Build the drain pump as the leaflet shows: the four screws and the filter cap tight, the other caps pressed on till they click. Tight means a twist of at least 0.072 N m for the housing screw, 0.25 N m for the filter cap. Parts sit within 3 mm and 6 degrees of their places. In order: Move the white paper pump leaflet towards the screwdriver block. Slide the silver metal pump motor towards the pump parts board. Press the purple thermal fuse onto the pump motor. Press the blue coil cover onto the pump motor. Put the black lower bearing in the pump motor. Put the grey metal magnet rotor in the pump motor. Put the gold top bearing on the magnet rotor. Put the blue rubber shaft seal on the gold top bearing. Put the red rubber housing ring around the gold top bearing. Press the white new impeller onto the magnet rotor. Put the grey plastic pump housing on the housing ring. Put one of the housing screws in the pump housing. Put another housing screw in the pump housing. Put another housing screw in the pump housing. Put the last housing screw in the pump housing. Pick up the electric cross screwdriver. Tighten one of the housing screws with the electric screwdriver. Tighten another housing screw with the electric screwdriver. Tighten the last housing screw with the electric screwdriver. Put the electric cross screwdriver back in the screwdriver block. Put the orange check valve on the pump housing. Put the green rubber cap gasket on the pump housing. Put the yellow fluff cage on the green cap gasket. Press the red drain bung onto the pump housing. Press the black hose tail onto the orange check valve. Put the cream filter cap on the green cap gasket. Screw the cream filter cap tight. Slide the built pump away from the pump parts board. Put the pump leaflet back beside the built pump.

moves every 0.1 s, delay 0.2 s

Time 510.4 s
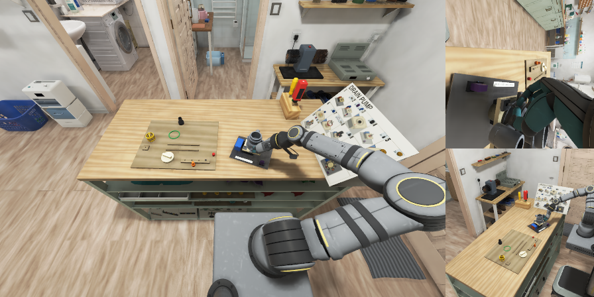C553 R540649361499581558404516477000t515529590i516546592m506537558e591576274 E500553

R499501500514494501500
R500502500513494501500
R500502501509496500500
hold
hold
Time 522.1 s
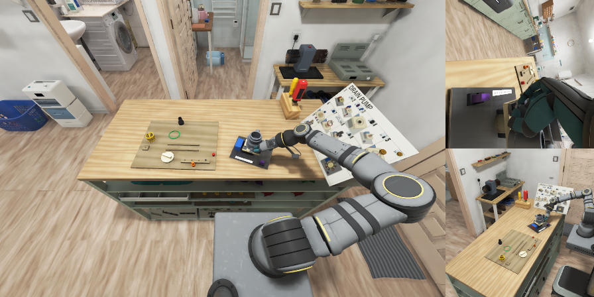C553 R541652360481591538403489477006t514526591i515552592m506536562e595586279 E500553

R500488499494507497500
R500494500
R500498500499501500500
hold
hold
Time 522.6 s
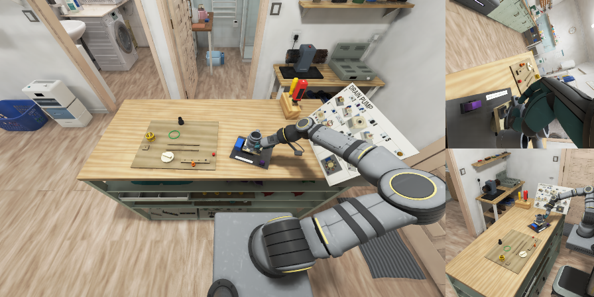C553 R542645358488594532401492487005t515527591i515552592m506536562e591577277 E500553

Re504505499
Re510516498
Re516526496
Re518533496
Re517536497
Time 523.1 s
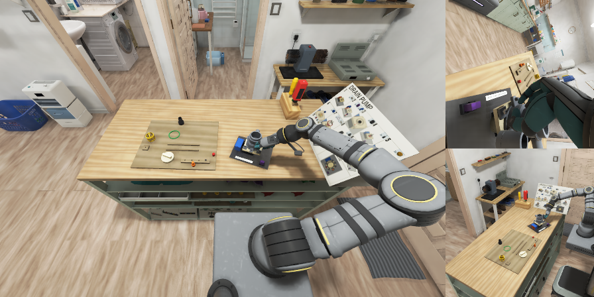C553 R542645358488594532401491487005t515527591i515552592m506536562e592579276 E500553

Rt500499500i500501500e515538497
R499492501t500496500i500503500e511533498
R498479501e505516499
R489469505500502500500
R477466509499505500500
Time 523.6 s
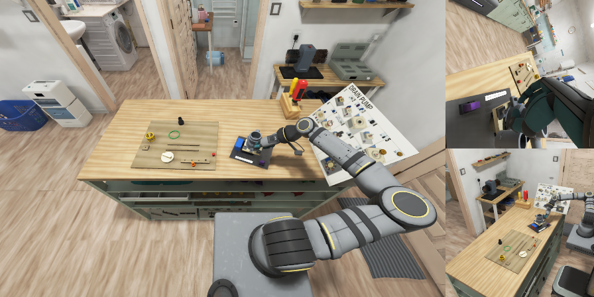C553 R542645358487594532401491487007t515526591i515553592m506537562e599595275 E500553

R471472512498510500500
R473483512496516501500
R477493512496520501500
R478498512496522502500
R475501513496522501500
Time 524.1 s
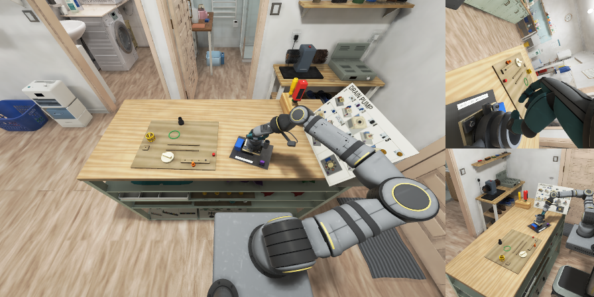C553 R532632362492595531400491502010t515523591i515555592m506537562e596589278 E500553

R471503514495522501500
R468505514495522501500
R467506514496523501500
R467507511496523501500
R468508508496523501500
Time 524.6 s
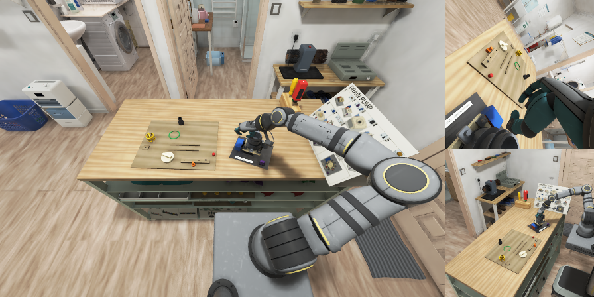C553 R522633367500597525406491532010t515523591i515555592m506537562e587575283 E500553

R469508505496523501500
R469508503496523501500
R470507500497523502500
R471506498497523503500
R473505495498522504500
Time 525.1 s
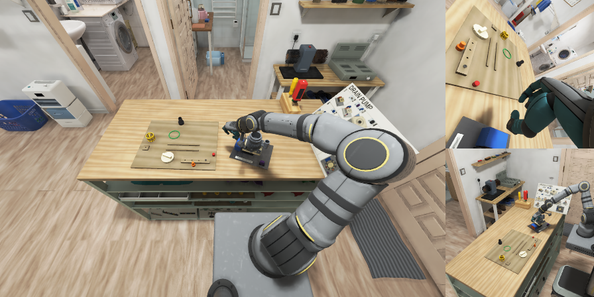C553 R507638370506599516426494566010t515523591i515555592m506537562e564558287 E500553

R476504493499520504500e450489489
R483501494500515503500e468494491
R491500496500509502500
hold
R500500500
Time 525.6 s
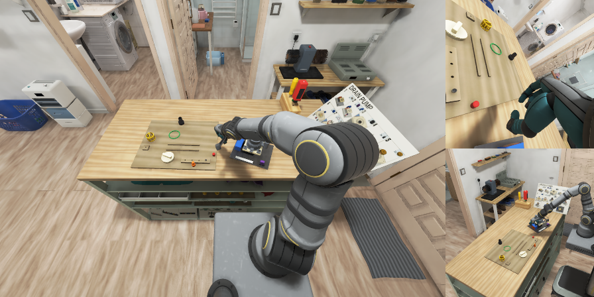C553 R496640367506599512448493585010t515523591i515555592m506537562e540551284 E500553

hold
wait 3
R502499500
hold
hold
hold
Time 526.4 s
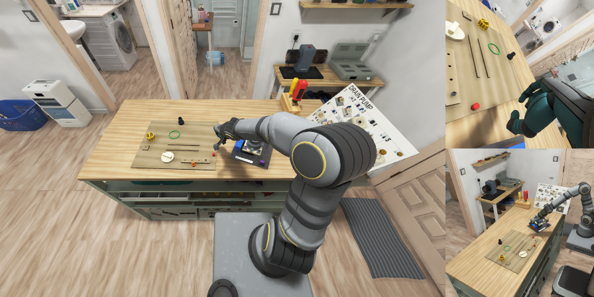C553 R496640367505599511450493586010t515523591i515555592m506537562e539550283 E500553

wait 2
R500498501
R498494501500501501500
R497488501501502503500
R496482501502504504500e503497491
R494478500503505505500e503496488
R493474500503505505500e502496486
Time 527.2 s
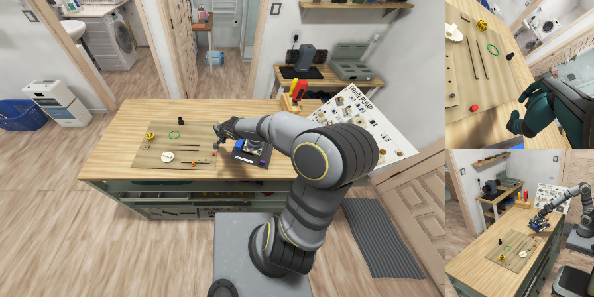C553 R496639367505599511451492587010t515523591i515555592m506537562e539550282 E500553

R491471499504506506500e500496483
R490470498504507506500e498495482
R490471497504507505500e495495481
R489474495504507504500e491496481
R488478494504508503500e487497481
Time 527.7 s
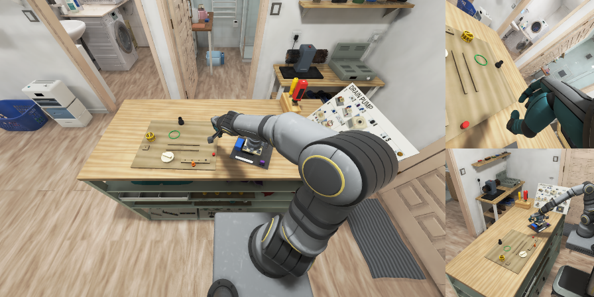C553 R492626367497599517460483590010t515523591i515555592m506537562e540548276 E500553

R487485493503509502500e484498483
R486493493502509501500e480499486
R486502492500509500500e478501490
R487511492499509500500e476502494
R488519492497509500500e476503499
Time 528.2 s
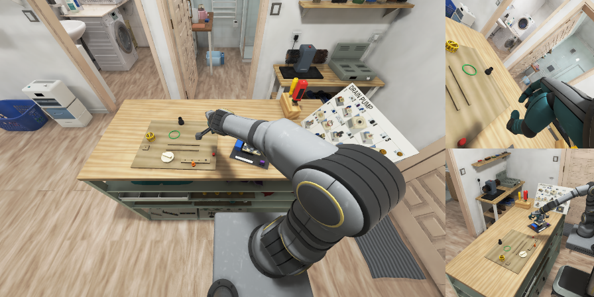C553 R486618364495597523472477593010t515523591i515555592m506537562e534547268 E500553

R490525492496509499500e476504503
R492531492495509499500e478505507
R493534492494508499500e480506510
R495536491493508500500e483507513
R496535491493508501500e486506514
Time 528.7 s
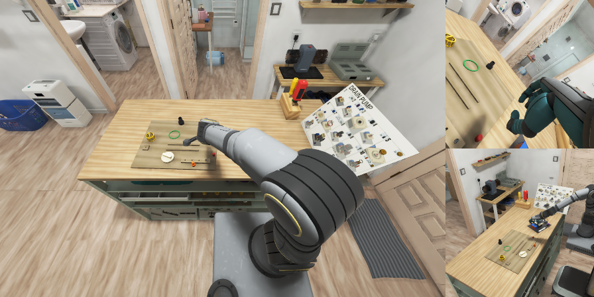C553 R481626360500598519486481597010t515523591i515555592m506537562e523548267 E500553

R498533491493507501500e489506514
R498529492493507502500e492505514
R499524493494506501500e494505512
R500519494495504501500e496504510
R500513495497503501500e498503507
